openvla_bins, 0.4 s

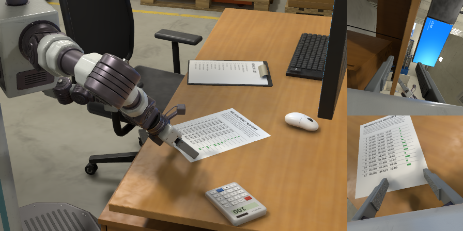R 36 94 1648, 58 48 66, 50 43 -75, 90. L -113 -58 1957, 97 13 -23, 0 -87 -50, 56. Camera 913, 0 -87 -50

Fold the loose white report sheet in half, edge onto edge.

116 120 140 135 86 94 221 128 128 127 128 128 128 136
